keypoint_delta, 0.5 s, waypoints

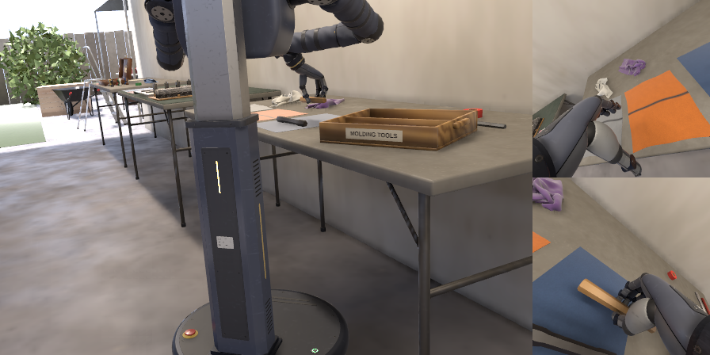R 151 200 1862, 0 100 0, 93 0 37, 16, tips 16 32 124, 21 63 125, 4 63 125, -13 64 122, -27 61 109. L -187 64 2141, 0 100 0, -77 0 -64, 96, tips 15 12 123, 21 -106 124, 4 -106 125, -13 -107 122, -28 -104 102. Base. Camera 1086, -2 25 97, 100 8 0

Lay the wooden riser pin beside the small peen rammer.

R454537522513500505485500496t500511497i500493498m500497499r501499500l500500500 L500500500500500500500500500 B500500500
